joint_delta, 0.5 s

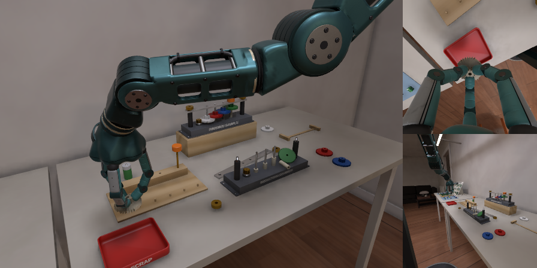R joints -70 36 51 -28 -57 -133, 306 496 938, 0 0 -100, -85 -53 0, 10, tips 0 -13 152, 12 7 152, -11 7 152. Torso joints 840. Base. Camera -151 546 1257, 83 -39 -40, -44 -90 -3

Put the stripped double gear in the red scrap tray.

R500499499499501502490t500515492i483487489m518488488 T460 B500500500
